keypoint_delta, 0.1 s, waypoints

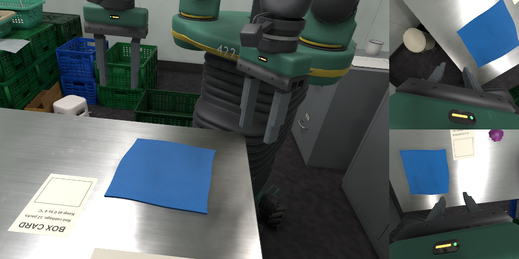R -141 238 543, -3 100 -3, -100 -4 -4, 51. L 136 259 423, 1 100 -4, -56 4 83, 52. Camera 407, 4 54 84, 100 -8 0

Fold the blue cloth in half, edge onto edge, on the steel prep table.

R514522509480499512518498481 L481518535516499488482498505
